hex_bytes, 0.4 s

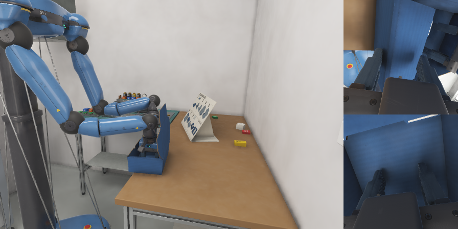R -92 488 953, 0 97 24, 99 4 -16, 56. L -93 422 1080, 2 85 -53, -10 -52 -85, 58. Base. Camera 507, 1 25 97, 100 -3 0

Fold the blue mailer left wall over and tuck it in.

8008008008008008006647EE7C78EAA2080883774B800800800
